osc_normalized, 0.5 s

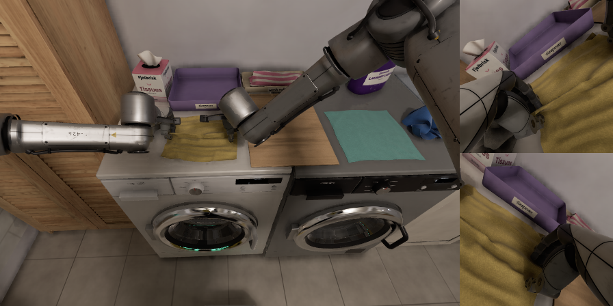R 686 -1 17, 4 0 -100, 100 0 4, 34, tips 14 25 134, 25 75 135, 6 75 135, -11 73 131. L 680 206 14, 5 0 -100, -100 -1 -5, 10, tips 18 -43 131, 24 -67 134, 6 -71 134, -11 -72 131. Base. Head 0 49. Camera 133 1 548, 66 0 -75, 0 -100 0

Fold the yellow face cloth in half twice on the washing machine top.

[0.011, 0.000, -0.002, -0.001, -0.026, -0.001, 0.96, 0.011, 0.100, -0.029, -0.006, -0.065, -0.016, 0.000, -0.040, -0.008, 0.000, -0.021, 0.000, 0.009, 0.003, -0.017, -0.003, -0.031, -0.008, 0.88, 0.002, 0.020, 0.012, 0.000, 0.000, 0.000, 0.000, 0.015, -0.001, 0.000, 0.031, 0.000, 0.000, 0.000, 0.000, 0.000, 0.000]
